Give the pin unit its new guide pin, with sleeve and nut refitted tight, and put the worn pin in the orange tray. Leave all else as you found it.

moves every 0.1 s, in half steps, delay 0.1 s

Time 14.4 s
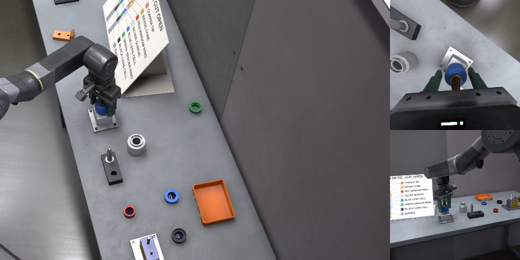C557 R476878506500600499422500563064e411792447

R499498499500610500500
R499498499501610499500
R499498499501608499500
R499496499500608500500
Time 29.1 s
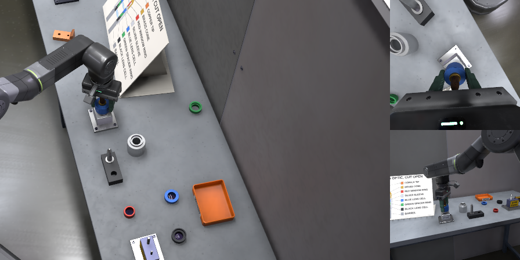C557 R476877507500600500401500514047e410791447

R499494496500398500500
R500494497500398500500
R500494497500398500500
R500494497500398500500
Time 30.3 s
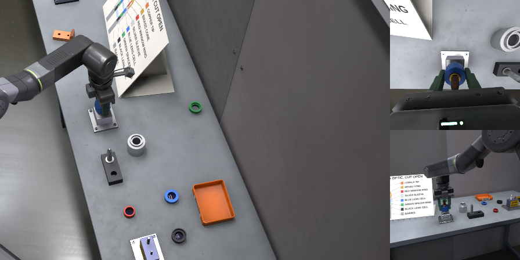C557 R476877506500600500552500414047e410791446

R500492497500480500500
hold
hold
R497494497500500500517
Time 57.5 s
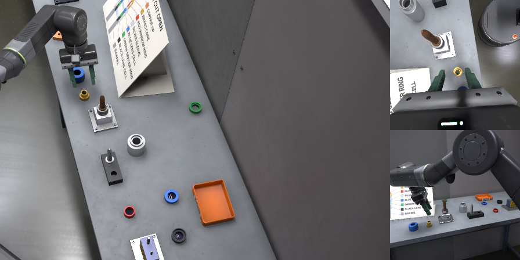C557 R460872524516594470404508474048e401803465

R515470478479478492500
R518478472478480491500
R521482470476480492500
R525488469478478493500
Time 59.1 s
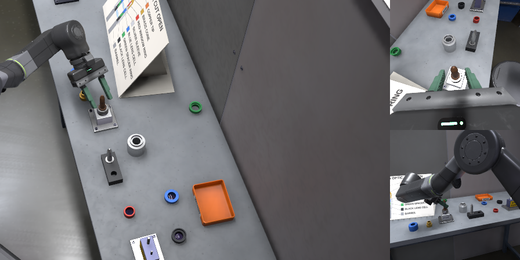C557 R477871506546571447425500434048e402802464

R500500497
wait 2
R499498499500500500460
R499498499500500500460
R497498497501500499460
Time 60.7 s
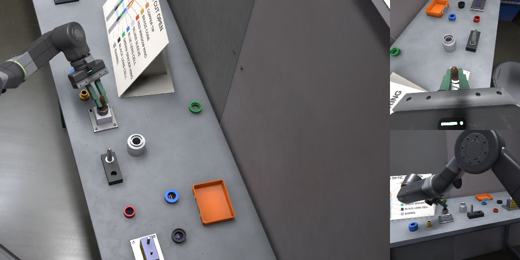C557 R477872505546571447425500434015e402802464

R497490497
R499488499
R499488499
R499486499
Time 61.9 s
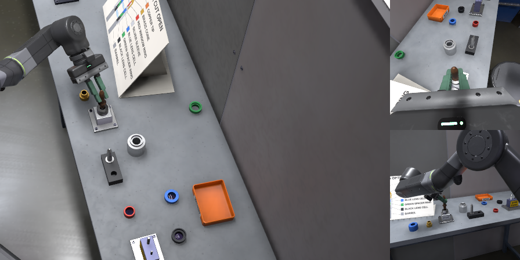C557 R477865505546571447425500434015e401800462

R499484499
hold
hold
hold
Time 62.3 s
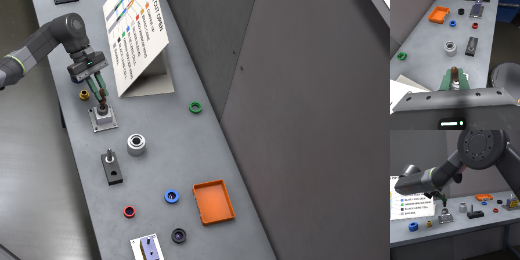C557 R477862505546571447424500434015e401800462

hold
R505490493
R509484489
R512480484506504500500
R516478479513508502500
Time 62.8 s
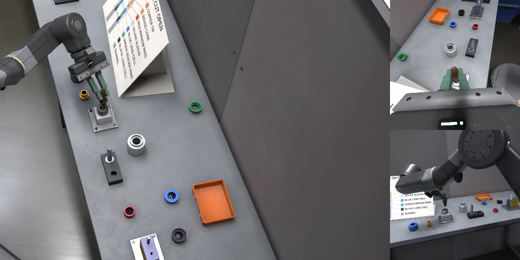C557 R478861504546571447424500434014e402799461

R525476474520512504500
R532478470525514504500
R540484463528514504500
R546490458530514503500
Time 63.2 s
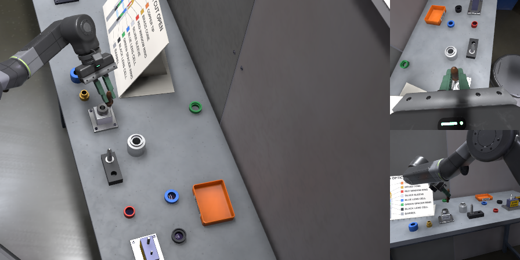C557 R484857499540579453419507441014e404795455

R549498455528516504500
R551502455528516504500
R551504455528516504500
R550502454528514504500
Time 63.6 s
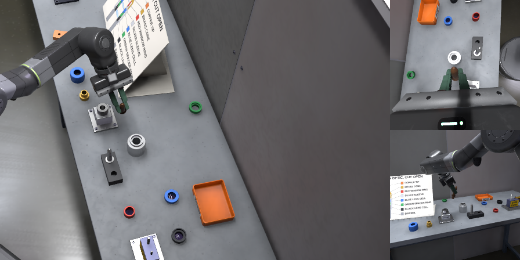C557 R495857490533588467413516454014e410791446

R550504454528514504500
R551506455530516503500
R554506456530516503500
R556506457528514504500
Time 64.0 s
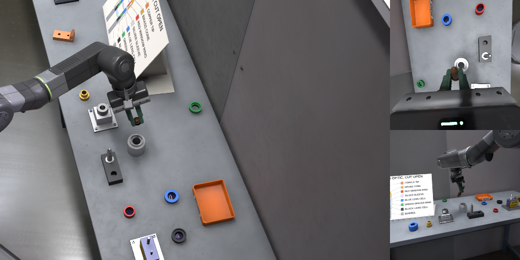C557 R506858480528595484408522469014e416788437

R557506456528514504500
R556506454528516504500
R556504454528516504500
R558504457528516504500
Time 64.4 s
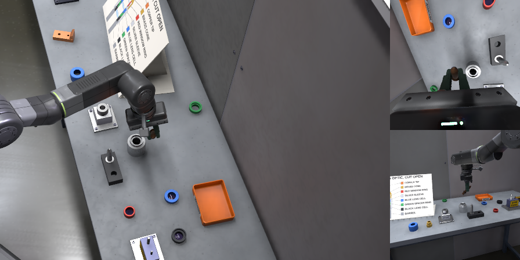C557 R519860471524597502404524485014e423789430

R558504457528514504500
R557502456528514504500
R554500453530516503500
R554502453530516503500
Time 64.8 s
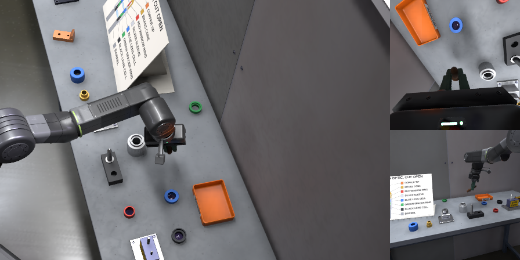C557 R533862460522595522402522503014e433792420

R554502453528516504500
R557502456528516504500
R557502456528514504500
R557504456528514504500
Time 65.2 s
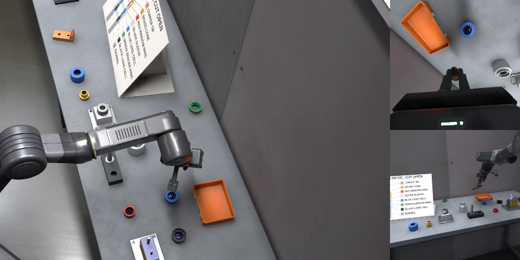C557 R544863452522590537403517517014e440796414

R554512456528516504500
R551520458530516503500
R545532464530516503500
R540544469528516504500
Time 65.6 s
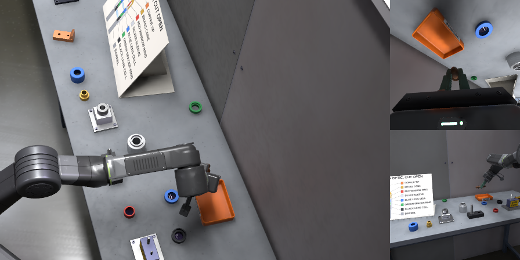C557 R557866442525581553405509531014e449804406

R531556477522512504500
R523560484515508502500
R513556493508504500500
R507546496
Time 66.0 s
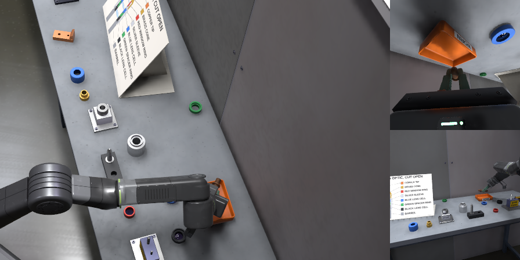C557 R565880437529571564409500541014e457814400

R501536499
R501528499
R499520499
R497516500
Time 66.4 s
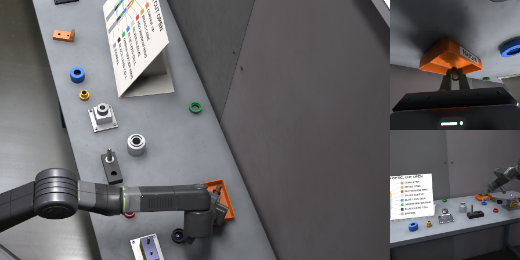C557 R566887436529571564409500541014e459816400

R499510501
R499508501
hold
hold
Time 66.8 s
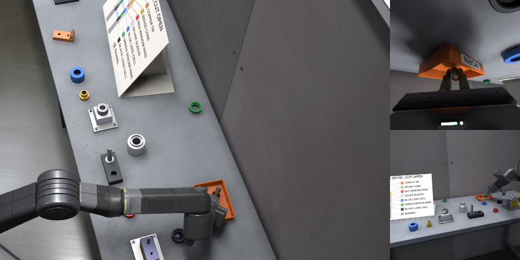C557 R566890436529571564409500541014e460817400

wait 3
R499498501
hold
hold
R497496500
hold
hold
R499500499
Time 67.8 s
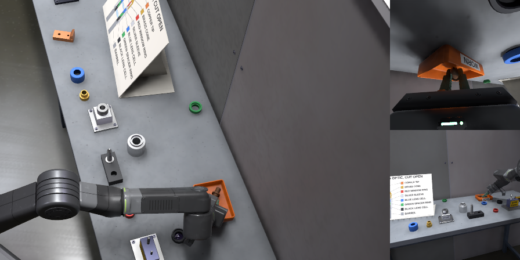C557 R566890437529571564409500541014e460817400

R499504499
R499504499
R496504498
hold
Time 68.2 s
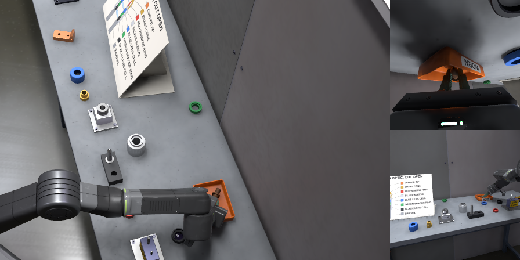C557 R566891436529571564409500541014e460818400

hold
hold
R500498500500500500517
hold
hold
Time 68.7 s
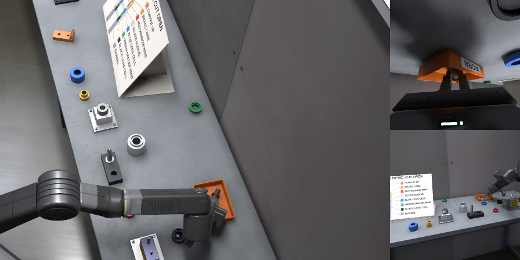C557 R566892436529571564409500541014e460818400

hold
hold
hold
hold
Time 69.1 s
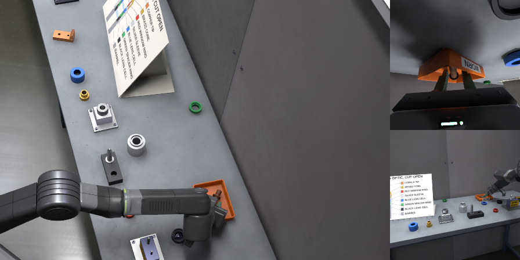C557 R566892436529571564409500541031e460818400

hold
R497498500
hold
hold
R497492500
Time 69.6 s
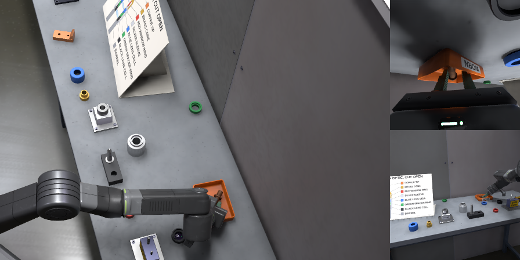C557 R566892436529571564409500541031e460818400

R497484497
R497476497
R497470497
R494462497
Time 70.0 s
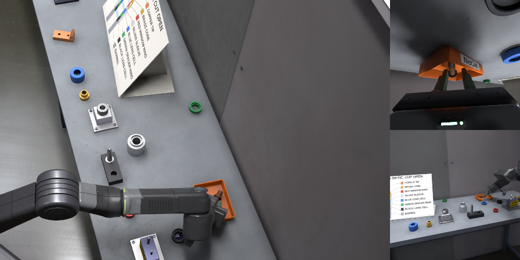C557 R565889436529571564409500541031e459817400

R492456497
R489446497497502503500
R483436499493506504500
R472438502490508507500
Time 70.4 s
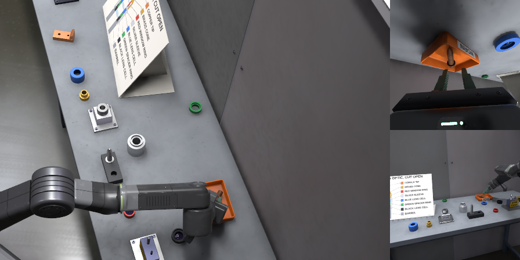C557 R564880435529572564409500542031e457812399

R460446507487510509500
R451460512484510512500
R443470520484510512512
R438482524484510512500
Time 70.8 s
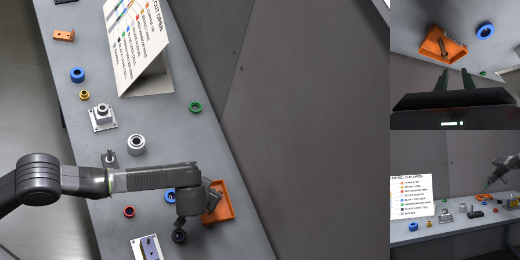C557 R556868437528579554412498548031e448802403

R435490527484510512500
R434496526485510511500
R432494524485510511500
R434494523484510512500
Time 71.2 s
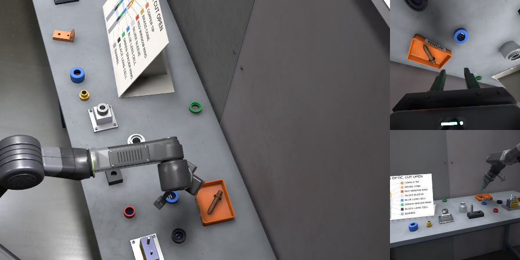C557 R543866442524587543417496555043e438792408

R434494523484510512500
R432494524484510512500
R431494525485510511500
R432494524487512512500
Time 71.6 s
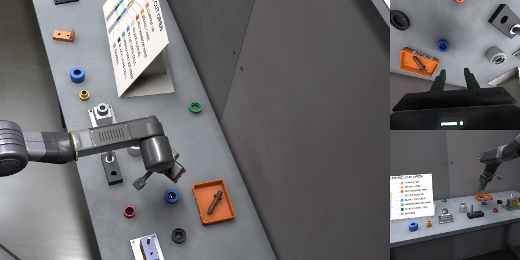C557 R528865448519593530422496562043e429786413

R434494523485512514500
R434492523484510512500
R434492523485510511500
R435490524485510511500
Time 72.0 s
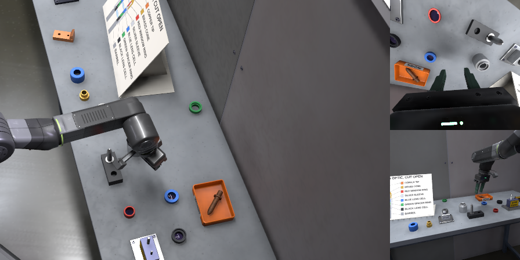C557 R514864453513597518428496569043e421782416

R438492527484510512500
R437492526485510514500
R434494523487510512500
R434500523490508509500
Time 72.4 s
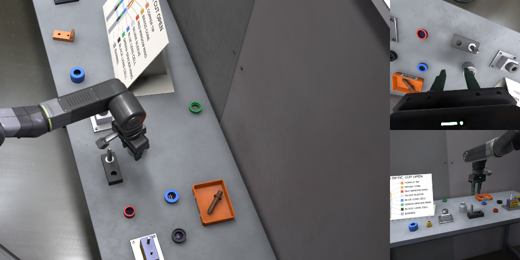C557 R500862459505600506434499575043e415780420

R437510523491506505500
R450528519496502504500
R465546513
R484556504
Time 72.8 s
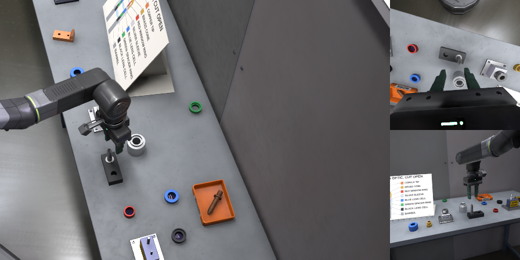C557 R487865464501600500437500578043e409778423

R493554498500500500500
R497544500
R496534501
R497526500
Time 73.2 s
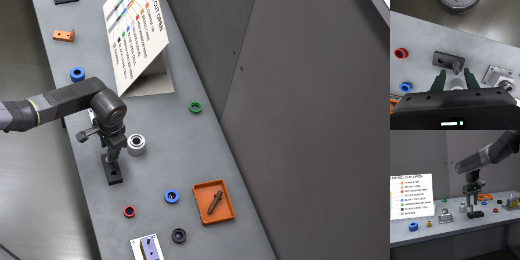C557 R485877465500600500437500578043e411780425

R497522500
R499516499
R499510499
R499504499
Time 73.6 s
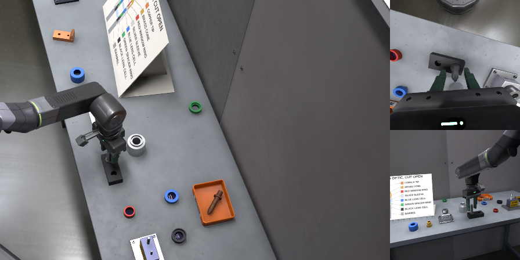C557 R485882466500600500437500578043e412781427

hold
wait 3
R499500496
hold
hold
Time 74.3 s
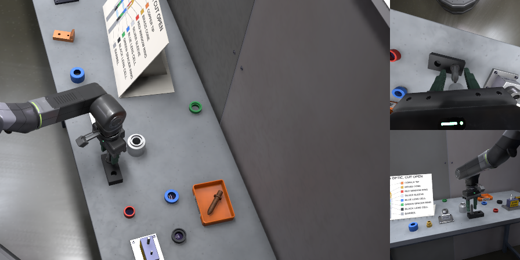C557 R485883466500600500437500578043e413781427

hold
R499502499500500500486
R499506499
R497508500
R496508501
